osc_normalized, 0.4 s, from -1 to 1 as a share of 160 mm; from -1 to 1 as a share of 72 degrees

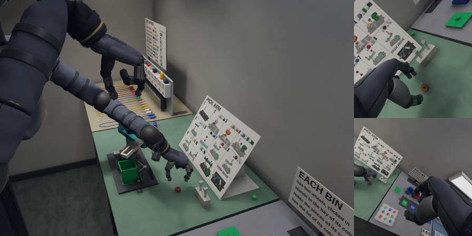R 420 -301 557, 0 0 -100, 98 19 0, 23, tips 14 21 124, 15 74 125, 6 43 74, -10 40 66, -21 39 59. L 595 -38 68, 0 0 -100, -99 10 0, 50, tips 15 -14 125, 24 -79 126, 6 -79 125, -10 -41 66, -21 -39 60. Base. Camera 426 -872 788, 17 87 -47, 98 -18 1

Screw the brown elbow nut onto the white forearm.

[0.000, 0.000, 0.000, 0.000, 0.000, 0.000, 0.52, 0.000, 0.000, 0.000, 0.000, 0.000, 0.000, 0.000, 0.000, 0.000, 0.000, 0.000, 0.000, 0.000, 0.000, 0.000, 0.000, -0.002, -0.051, 0.000, 0.003, 0.003, -0.03, 0.000, 0.000, 0.000, 0.000, 0.000, 0.000, 0.000, 0.000, 0.000, 0.000, 0.000, 0.000, 0.000, 0.000, 0.000, 0.000, 0.000, 0.000]
